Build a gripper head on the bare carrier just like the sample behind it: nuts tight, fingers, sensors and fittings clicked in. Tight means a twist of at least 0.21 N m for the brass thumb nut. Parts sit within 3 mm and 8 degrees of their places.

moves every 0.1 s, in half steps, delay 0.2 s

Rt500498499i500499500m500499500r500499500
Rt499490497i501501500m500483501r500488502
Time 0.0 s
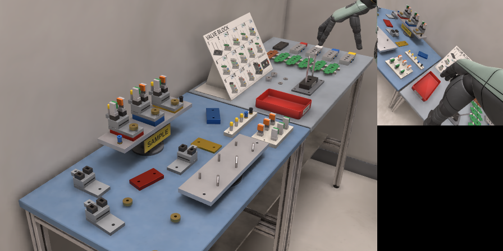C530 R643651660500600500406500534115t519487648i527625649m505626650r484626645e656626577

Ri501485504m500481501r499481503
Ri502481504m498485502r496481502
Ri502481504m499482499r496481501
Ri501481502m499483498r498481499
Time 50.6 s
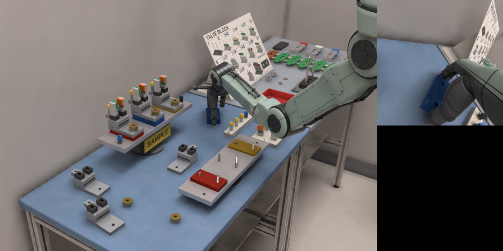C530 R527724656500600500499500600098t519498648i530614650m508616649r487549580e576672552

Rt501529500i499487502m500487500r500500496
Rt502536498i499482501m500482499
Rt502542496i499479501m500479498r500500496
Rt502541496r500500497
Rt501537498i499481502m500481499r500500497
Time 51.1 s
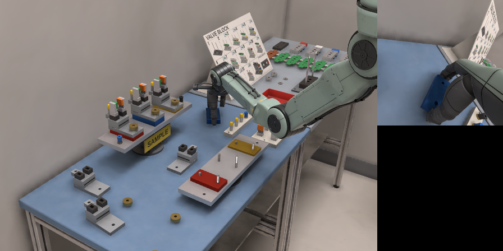C530 R527724656500600500499500600094t519502649i530615650m508615650r487549576e576672552

Rt501532498i499483501m500483499r500501497
Rt501529499i499485501m500485499r500501497
Rt501528499i499486501r500501497
R500498500500500500500t501526500m500486500r500501497
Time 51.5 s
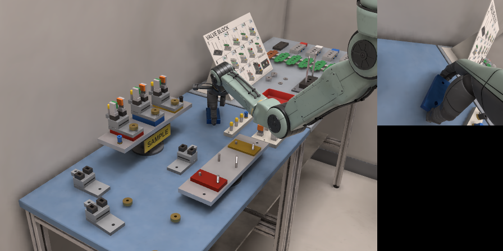C530 R527724656500600500499500600094t520502649i531615650m508615650r487549573e576672552

R499484498t501525500i499488502m500487500r500501497
R500464496500496500500t501524500m500488500
R500442482500488500500r500501498
R503432462500482500500t501528499i499487501m500486499
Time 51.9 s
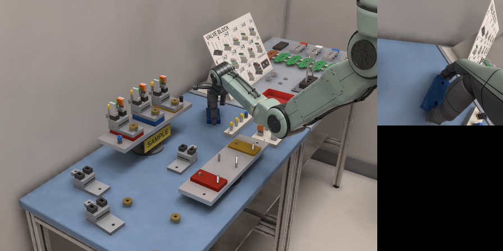C530 R527724656500600500499500600094t520501649i531614650m508614650r487550569e576673552

R503434437500478500500t501530499i499485501m500485499
R505444419500474500500t501531499
R506452404498472501500t501530499
R506458395497472499500t501529499i499486501
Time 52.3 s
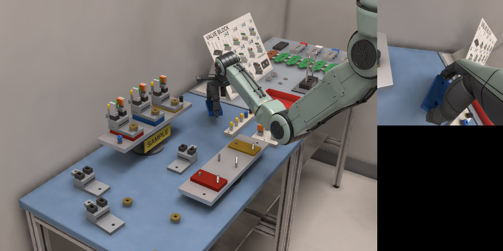C530 R527710648500600501487499599094t520501649i531614650m508614650r487551567e579677547

R506464386497470499500t501528499i499487501m500486499
R508468381497468499500
R508472376497466499500t501526500m500487500
R508478376497466499500t501525500i500488501
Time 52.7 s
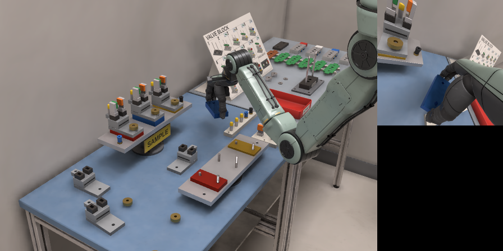C530 R529701626499600502466498594094t520501649i531614650m508614650r487551567e585686535

R508482376497468499500t501524500i500489501m500488500
R507484375497468499500t501523500
R507488375497468499500
R508492376496468497500
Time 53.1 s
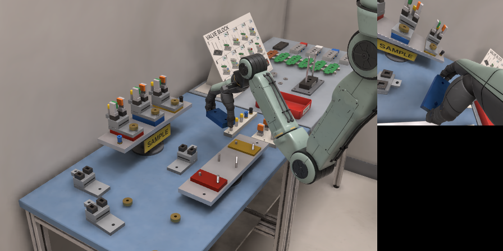C530 R531696599499600502444498583094t520501649i531614650m508614650r487551567e592692521

R508494385495470498500
R505498398496472500500
R504502412497476499500
R505506427497482499500t500522500i499490501m499489499
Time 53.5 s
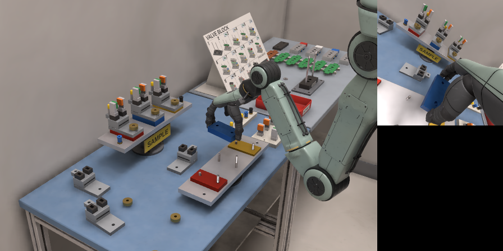C530 R532694573500600502426499568094t520501649i531615650m508615650r487551567e599696508

R503512449498486501500
R501518472498492501500
R500516491t501521501m500489500
R500508500
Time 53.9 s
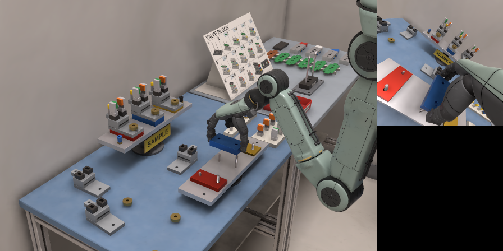C530 R533696557500600502417499556094t520501649i531615650m508615650r487551567e606697499

hold
Rt501523500i500489501m500488500
Rt501529499i499486501m500486499
R502498499t501532499i499485501m500484499
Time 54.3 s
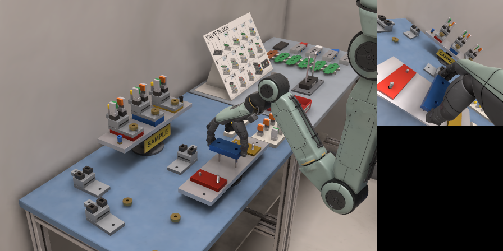C530 R533699556500600501417500555095t520501649i531614650m508614650r487551567e608698497

R504500498t501531499m500485499
R504504498t501530499
R502508499
R502510499t501528499i499486501m500486499
R500510500500498500500
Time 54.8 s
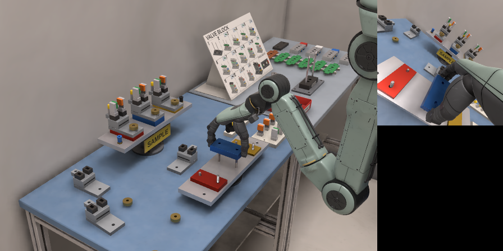C530 R534699556500600501417499555094t520501649i531614650m508614650r487551567e609698497

R500510500t501527500i500487502
R500510500t501526500i500488502m500487500
R500510500t501524500m500488500
R500508500t501525500i499488501
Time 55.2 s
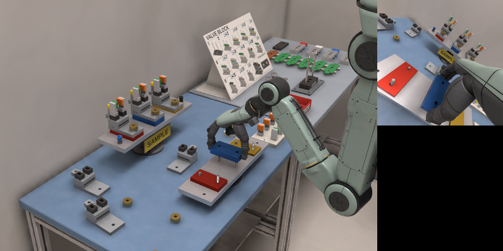C530 R534702556500600500416500555094t520501649i531614650m508614650r487551567e610698495

R502508499t501528499i499486501m499486499
R501510497t501529499m499485499
R499510498
R500508500t501528499
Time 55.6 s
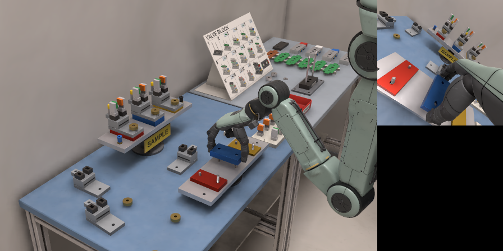C530 R534704556500600500416500555094t520501649i531614650m508615650r487551567e611698494

R500508500t501527500i499487501m500487500
R500510500
R500510500t501525500i500488501m500488500
R500510500
